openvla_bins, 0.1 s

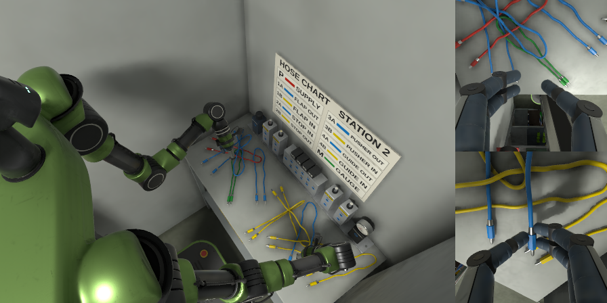R 325 433 1142, 11 48 87, 97 13 -20, 6, tips 0 -11 142, 12 12 145, -12 13 145. L 3 10 1284, 10 52 85, 47 73 -50, 28, tips 0 23 145, 12 -22 147, -12 -22 147. Base. Camera 1277, -10 -52 -85

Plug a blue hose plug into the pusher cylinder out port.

128 127 127 127 127 125 0 128 128 128 128 128 128 128 128 128 128 128 128 129 129 127 58 128 128 128 128 128 128 128 128 128 128 128 128
